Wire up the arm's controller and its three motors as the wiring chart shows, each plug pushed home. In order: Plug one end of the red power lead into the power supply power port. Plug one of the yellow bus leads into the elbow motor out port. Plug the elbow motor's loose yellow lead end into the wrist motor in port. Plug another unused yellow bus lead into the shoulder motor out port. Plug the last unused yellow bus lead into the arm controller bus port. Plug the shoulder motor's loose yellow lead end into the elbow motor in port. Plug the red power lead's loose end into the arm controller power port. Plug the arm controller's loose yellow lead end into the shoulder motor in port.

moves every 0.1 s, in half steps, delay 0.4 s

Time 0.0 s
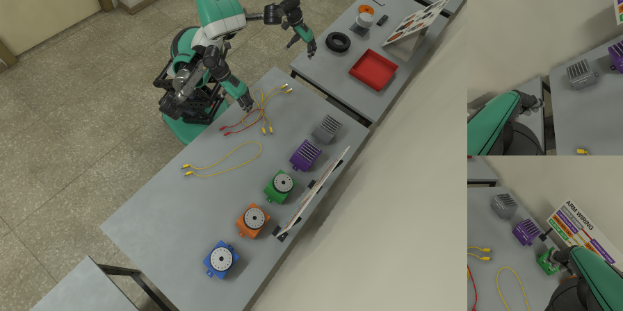C564 R521713414500600500592500462096t515488623i521606624m504606625r487607622l472604602e455736420 L594718493500600500408500538096t515512623i521394624m504394625r487393622l472396602e571727566

hold
R498494501 L498494501
R497482502e497486502 L496480501e493484500
R494466502499500498500e494470502 L494464502499500498500e487470500
R492452503e492456503 L492450503e484458499
R492446503499500498500e498452504 L494444505e481456495
R497448502e505454504 L497448502e480458490
R500454500e504458502 L500456500e481462492
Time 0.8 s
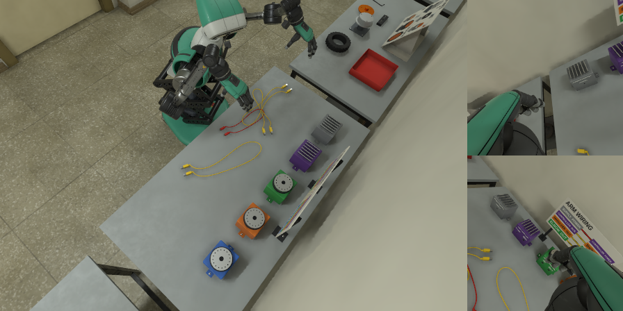C564 R520711414500600500592500462096t515488623i521606624m504606625r487607622l472604602e455735420 L594716493500600500408500538096t515512623i521394624m504394625r487393622l472396602e570726566

R502456499e500456503 L502454499e482458496
R500454500e498454504 L500454500e483456498
R498454501e498454504 L498454501e483458498
R500456500e498456504 L500458500e483458498
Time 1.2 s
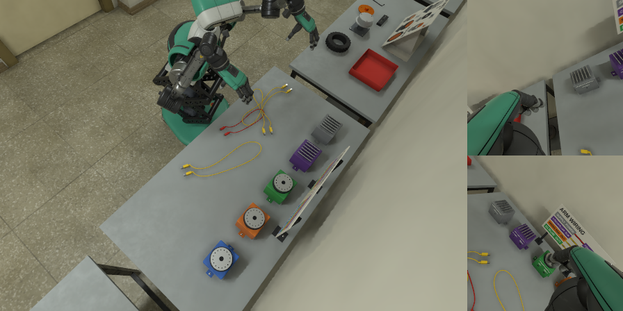C564 R519700415501600499592499462096t515488623i521606624m504606625r487607622l472604602e455725420 L593705494501600500408501538096t515512623i521394624m504394625r487393622l472396602e566717565

R503458500e498456504 L502458499e483458498
R503460500e500458503 L502460499e483460498
R503454500e501454504 L502454499e482456496
R500454500e501454504 L503456500e482456496
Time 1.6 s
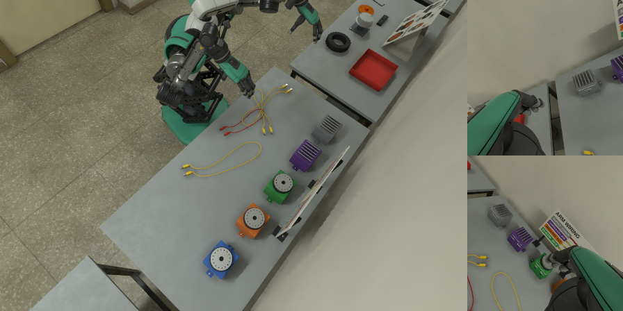C564 R519690415501600500592499462096t515488623i521606624m504606625r487607622l472604602e455716421 L593695494500600499408501538096t515512623i521394624m504394625r487393622l472396602e562708564

R500458500e501458504 L503460500e484460495
R502464499e501462504 L502464499e485464494
R506466498501500502500e502464503 L503468498e485468494
R504472499e495464504 L504472499e491474495
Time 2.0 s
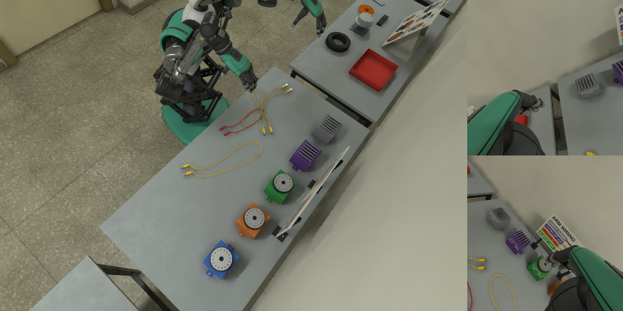C564 R520681415501600500592499462096t515488623i521606624m504606625r487607622l472604602e455707422 L593687493500600500408500538096t515512623i521394624m504394625r487393622l472396602e558699563

R504482499e491474502 L504484499e494484495
L502496499501500502500e495494494
Le497502492
hold
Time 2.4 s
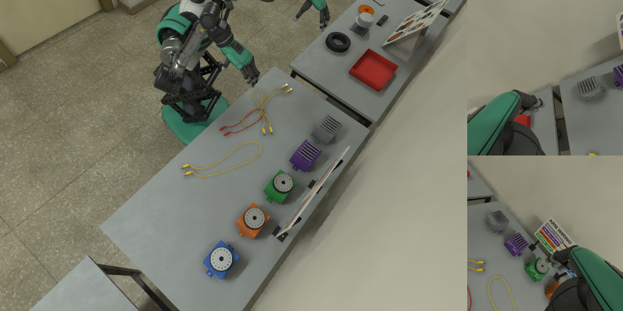C564 R520674414500600500592500462096t515488623i521606624m504606625r487607622l472604602e455699423 L594680493500600500408500538096t515512623i521394624m504394625r487393622l472396602e555691562

hold
hold
hold
B501500495
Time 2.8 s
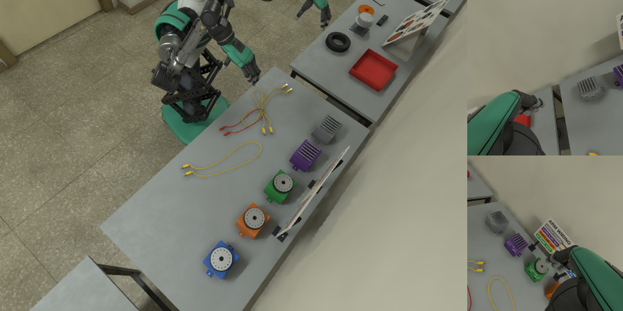C564 R520673414500600500592500462096t515488623i521606624m504606625r487607622l472604602e453695423 L594679493499600500408499538096t515512623i521394624m504394625r487393622l472396602e554689561

B503499485
L500498500 B506499471
B509498458
B511497445
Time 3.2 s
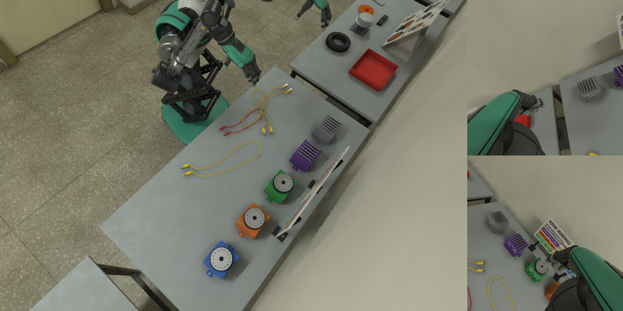C564 R520673414500600500592500462096t515488623i521606624m504606625r487607622l472604602e454695423 L594679493500600500408500538096t515512623i521394624m504394625r487393622l472396602e554689560

B513496435
B515496426
B517496421
B517496419
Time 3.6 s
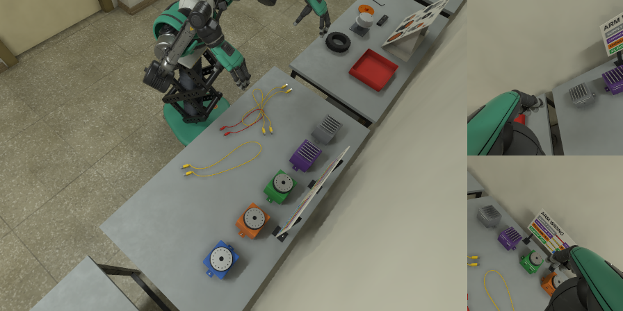C564 R510673408500600500589500454096t515488623i521606624m504606625r487607622l472604602e446695423 L591679480500600500411500546096t515512623i521394624m504394625r487393622l472396602e556689553

B516496420
B515496423
B515496429
B513497437
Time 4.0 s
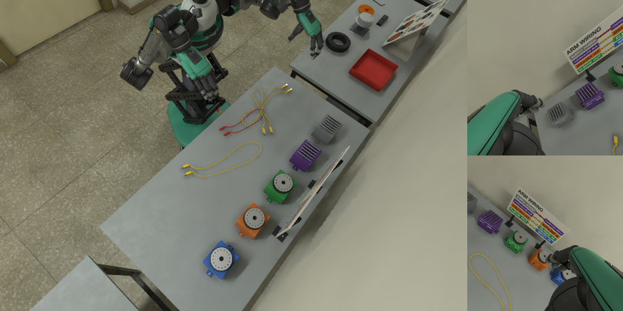C564 R485673397500600500577500436096t515488623i521606624m504606625r487607622l472604602e426695425 L579679451500600500423500564096t515512623i521394624m504394625r487393622l472396602e560689530

B511497448
B508498461
B505499476
B502500489
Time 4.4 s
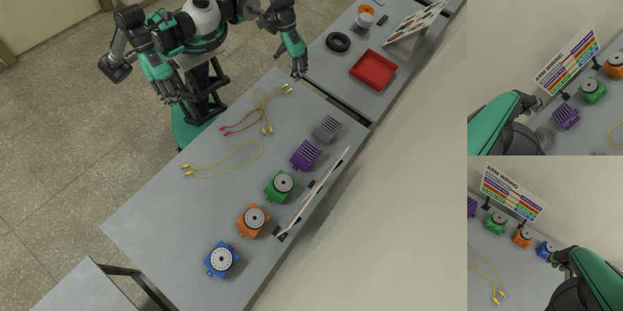C564 R457673392500600500562500422096t515488623i521606624m504606625r487607622l472604602e405695432 L560678425500600500438500578096t515512623i521394624m504394625r487393622l472396602e559689506

hold
hold
hold
hold
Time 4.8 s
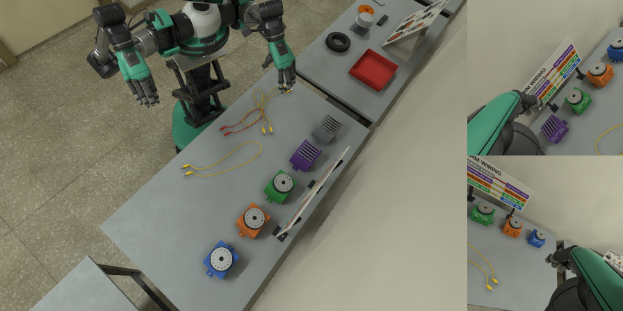C564 R444673392501600500554500416096t515488623i521606624m504606625r487607622l472604602e395695437 L550679414500600501446499584096t515512623i521394624m504394625r487393622l472396602e556689493

hold
hold
hold
hold
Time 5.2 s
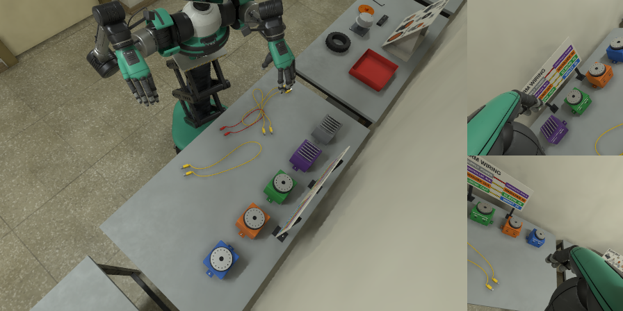C564 R444673392500600500554500416096t515488623i521606624m504606625r487607622l472604602e395695438 L550679414500600500446500584096t515512623i521394624m504394625r487393622l472396602e556689493

Li499500500m500508500r500502501
Li497500500m500530494r500525500l501510505
Li495500500m501553474r501555484l504540505
Li495500500m502552453r502560458l507562484
Lm502531457r502539446l506553457
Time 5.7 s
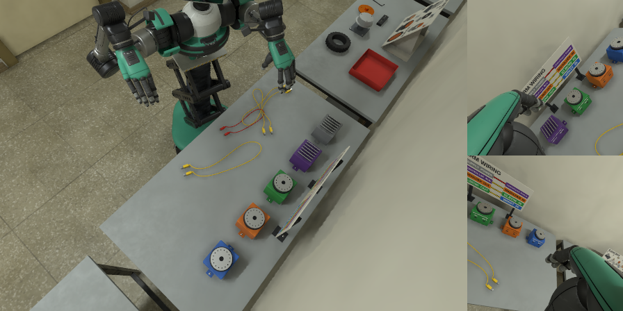C564 R445673392500600500554500416096t515488623i521606624m504606625r487607622l472604602e395695437 L550678414500600500446500584096t515512623i521394624m504394625r487393622l472396602e556689493

Ll503525456
Ll500503472
Lm500500498r501500496l500500493
Lm500500499l501500498
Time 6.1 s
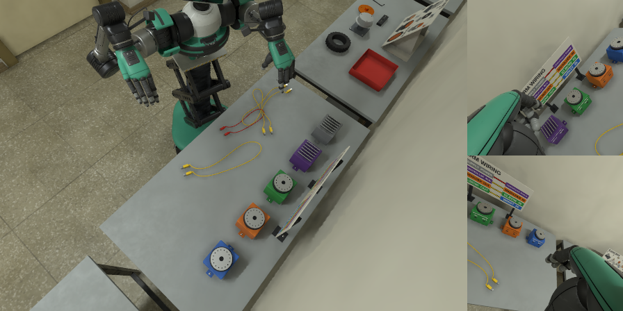C564 R445673392500600500554500416096t515488623i521606624m504606625r487607622l472604602e395695437 L550679414500600500446500584076t515512623i517395624m505447600r488447606l476436607e556689493

R500502503502500499500 L498502501t500498501i500508502r500500499l501500498
R499526508510504493500 L493526508498500504500t500493502i500513502
R498558517518508484500 L485554514495498509500t500488501i500516497e551548511
R497586522524510479500 L480584520493498510500t500487501i500512494e573566522
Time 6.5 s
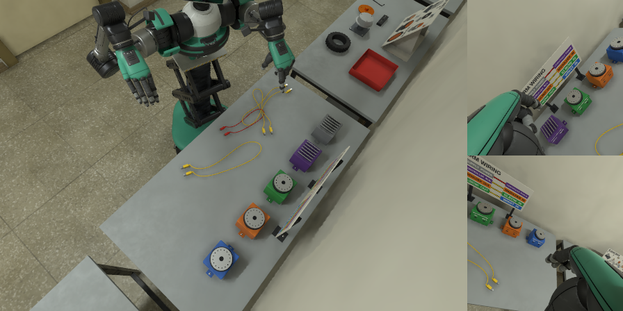C564 R445673392500600500554500416096t515488623i521606624m504606625r487607622l472604602e395695437 L550678414500600500446500584072t515512623i515395624m506456575r490460567l478462562e556689493

R498600530525510476500 L474598525493498510500t500490500i500510487e574566531
R498606534525510476500 L469606529494498512500i501511485e569560538
R497608535527510476500 L469608529494498512500t500499497i501511489e567546544
R497608535527508476500 L469608529494498512500t500495493i501510495e561546547
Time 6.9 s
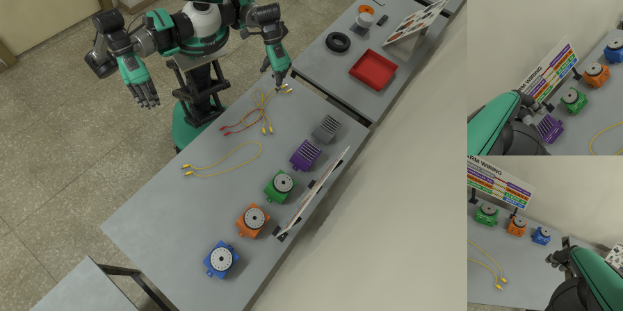C564 R445681394507599508551503414096t515488623i521606624m504606625r487607622l472604602e391699439 L548686416496600498445500584056t515505625i515411624m506457575r490460566l479461560e560694493

R498612534526508475500 L469610526494498512500t501490485i501509499e544560537
R497612532526506475500 L469608526494498515500t501489484i501505500e530570532
R496612534526506475500 L468606527493498513500t501490488i501505500
R496612534526506475500 L468608527494498512500t500490495
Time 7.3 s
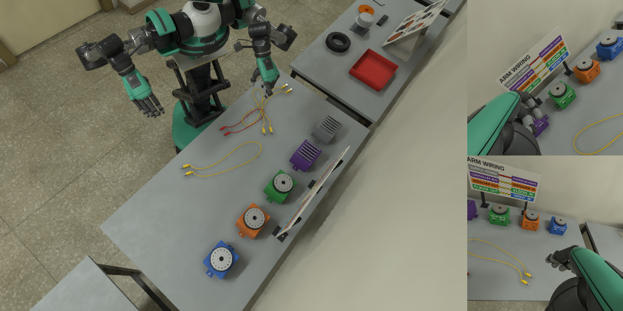C564 R445702402524594524546511412096t515488623i521606624m504606625r487607622l472604602e375707454 L542707421490599492444501583040t515496624i516425608m506457575r490460566l479461560e574706501

R497612535526506475500e480510566 L469608526493498510500t501490498i500502500
R498612534523506475500e485514557 L470608523493498510500t500498499i500502499
R498608534523504475500 L468608524493500510500t500495498i501509496m500500498r500500498l500499498
R498594530523504475500 L467606526494500512500t500499500i499500500m500500499r500500501l500500499
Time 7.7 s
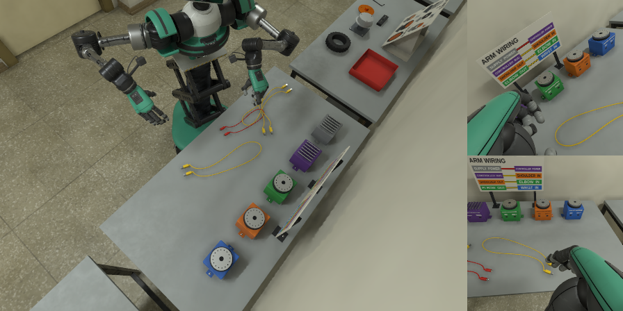C564 R445721408538585537545518413096t515488623i521606624m504606625r487607622l472604602e365708472 L536726425482598487443500582025t516484608i517432608m506457575r490460566l479461560e582719508

R499580526525504476500 L467606526494498512500t501497500i500498501m500500501r500500501
R499548516516502485500 L467606526493498510500t501498501m500500501r500500501l500500501
R499520506 L467608526493498510500
R498502501500500500500 L468608524491498512500
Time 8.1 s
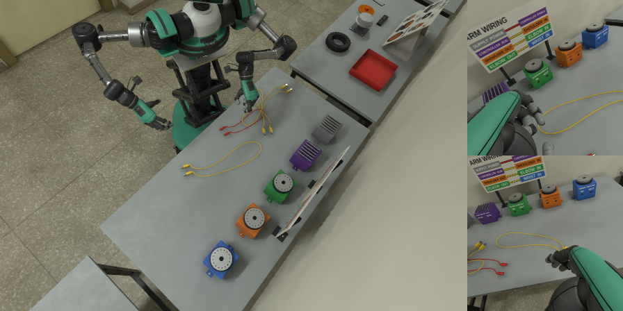C564 R445745416554567551547526416096t515488623i521606624m504606625r487607622l472604602e362710483 L529750431475595482442500581013t516475606i518438606m506457573r490460565l479461559e584734515

L469606522491498512500
L470596513492498509500
L471582502492496509500e481538522
L474566492493498508500
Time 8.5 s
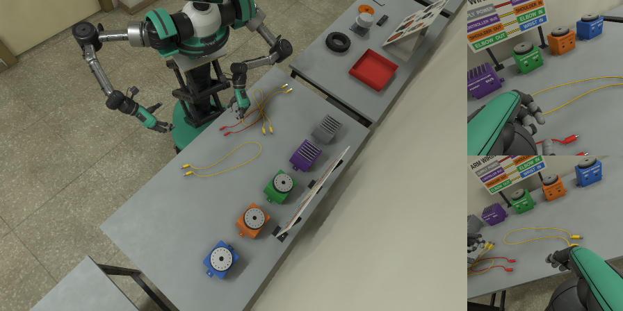C564 R445753419561556556548529418096t515488623i521606624m504606625r487607622l472604602e362711485 L522769435469592478441500581012t517473607i518434608m506457574r490460566l478461560e583747524

L479550489495498506500
L488526491
L495510496
hold
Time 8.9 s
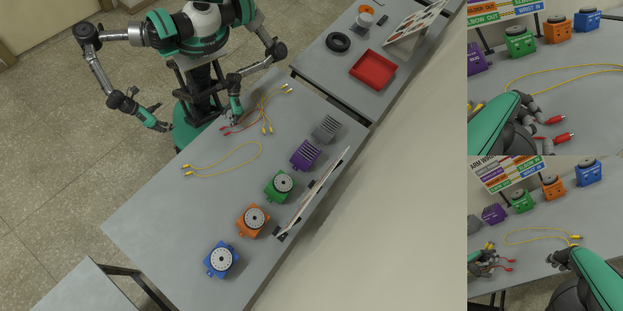C564 R445753419561557556548529417096t515488623i521606624m504606625r487607622l472604602e362711485 L515790437462588471439500580012t517472607i518434608m506457574r490460566l478461560e579757531

hold
hold
L499514496500506500500
L497526492500510500500t500497500i500503500
L494532489t500495500i500505500
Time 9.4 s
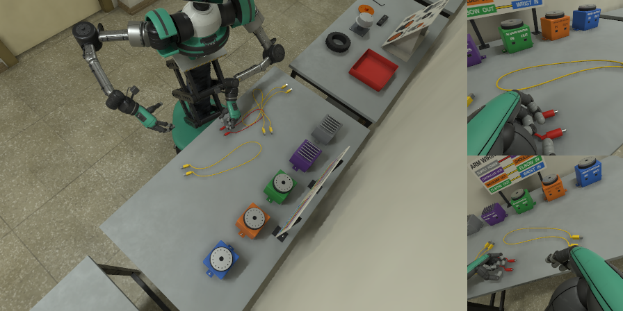C564 R445753419561557556548529417096t515488623i521606624m504606625r487607622l472604602e362711485 L513796436460587469439500579012t517472607i518434608m506457574r490460566l478461560e577760531

L493526490
L494516495i500505500
Lt500498500i501505500
L500502500i501505500
Lt500498500i501505500
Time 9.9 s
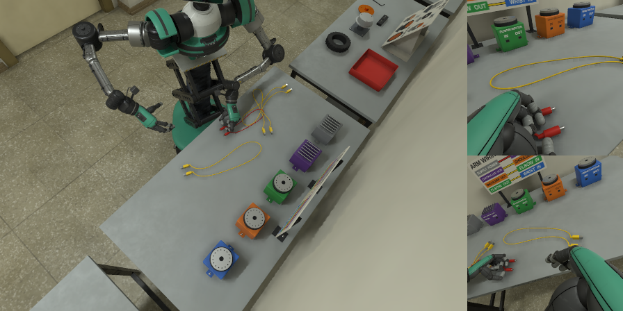C564 R445753419561557556548529417096t515488623i521606624m504606625r487607622l472604602e362711485 L512800434459587471443500582009t517470607i518436608m506457574r490460566l478461560e576761531

Lt500500499i500502499
L500500500t500495497i500506497m500500498r500499498l501500498
L500486500t501491496i502509495m500500497r500500497l501500497
L500466497501498502500t501492497i502508496m500500497r500500497e509486488
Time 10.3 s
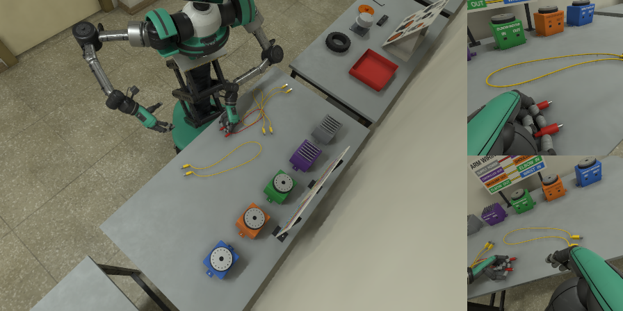C564 R445753419561557556548529417096t515488623i521606624m504606625r487607622l472604602e362711485 L511802434459587471443500582003t518467607i518441608m506457574r490460566l478461560e575762531

L508444484506488505500t500494498i501506497m500500497r500500497l501500497
L516434468509478508500t500497498i499504498m500500497r500500497
L523438452511470511500t500496498i500504498m500500497r500500497l500500498
L525452448511470511500m500500497r500500497l500500498
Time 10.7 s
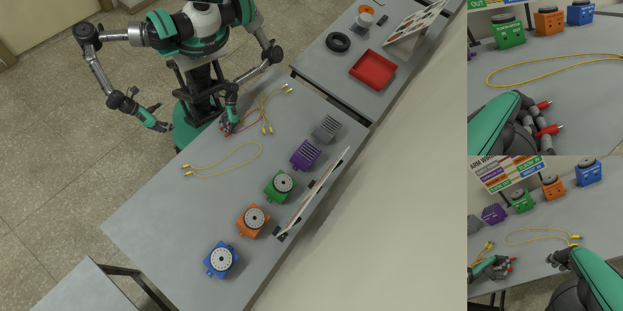C564 R445753419561557556548529417096t515488623i521606624m504606625r487607622l472604602e362712485 L511801434459587472443500582001t518466606i519444608m506457572r490460564l479461558e575761531

L518474464509480508500t501497499m500500497l500500498
Lm500500497r500499498l500499498
Lm500499498
L501498502l500499499
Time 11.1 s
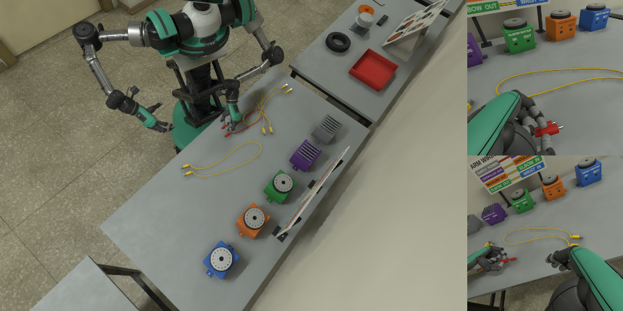C564 R445753419561557556548529417096t515488623i521606624m504606625r487607622l472604602e362712485 L514790428458586470433493573001t517466606i518443608m506457569r490460561l479461555e574759524

Lm500499499r500499499l500499499
B501498502
B502494507
B503491510
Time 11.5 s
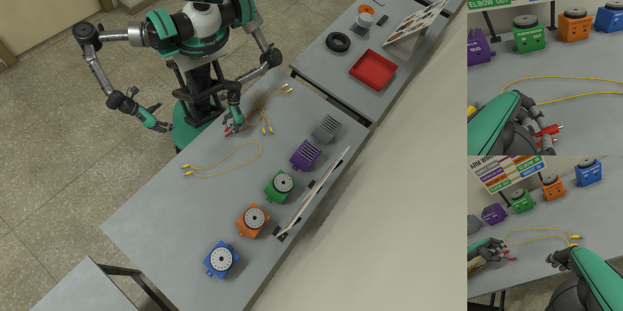C564 R445753419561557556548529417096t515488623i521606624m504606625r487607622l472604602e362712485 L517786423458586470427487567001t518466606i519443608m506456565r490459558l479460553e572758520

hold
hold
hold
hold
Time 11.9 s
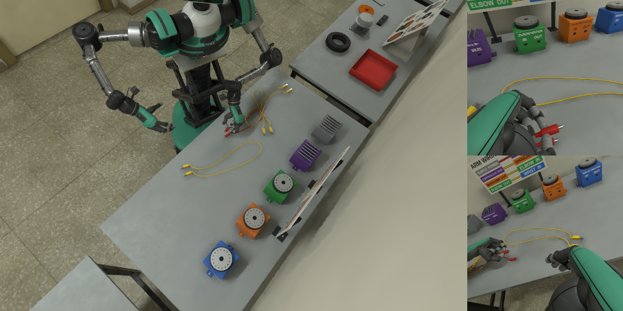C564 R446753419561557556548529418096t515488623i521606624m504606625r487607622l472604602e362712484 L517786423458586470426487567002t518466606i519443608m506455564r490459558l478459552e571758520

hold
hold
hold
hold
